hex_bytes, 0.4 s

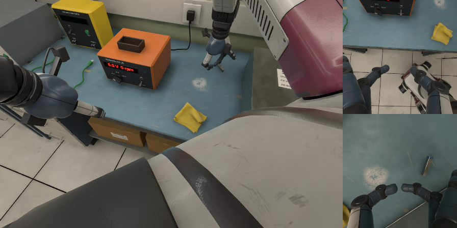R 185 446 572, 6 100 5, 82 -7 57, 6, tips 0 -14 129, 23 103 129, 0 10 130, -23 102 129. L -206 313 234, 15 90 41, 94 -1 -33, 45, tips 0 32 145, 23 -103 129, 0 -31 147, -23 -100 131. Camera 505, 0 82 58, 100 0 0

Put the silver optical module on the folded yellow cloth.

8ADA8A9558407D696ECD98007E87FE80080C7EF8008197FE8008008007FF800800800800800A44800800800800800800800800800800800800
